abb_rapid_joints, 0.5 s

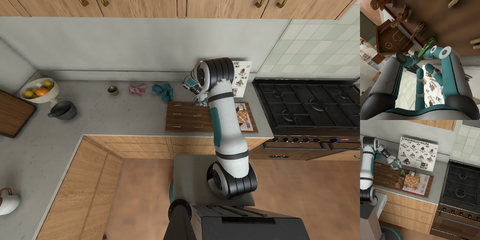R joints -14 51 89 -47 69 54, 611 -41 120, -9 -72 -69, 98 -17 5, 24, tips 0 -18 147, 33 -11 147, 12 17 146, -12 17 147, -50 -17 147. Torso joints 830. Camera 11 189 850, 51 1 -86, 1 -100 0
MoveAbsJ [-13.6,50.9,89.1,-46.9,68.7,54.0], vmax, fine, tool0;
g_MoveTo 23.7;
Set_thumb [0.0,-18.2,146.7];
Set_index [32.7,-10.8,147.0];
Set_middle [12.0,16.8,146.3];
Set_ring [-11.9,16.9,146.7];
Set_little [-50.0,-16.6,146.7];
Set_torso [830.0];

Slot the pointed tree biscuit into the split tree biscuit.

MoveAbsJ [-15.1,54.1,91.7,-54.7,65.9,53.6], vmax, fine, tool0;
g_MoveTo 23.8;
Set_thumb [0.0,-18.1,146.7];
Set_index [32.6,-10.8,147.1];
Set_middle [12.1,16.6,146.3];
Set_ring [-11.5,17.3,145.9];
Set_little [-50.1,-16.9,146.7];
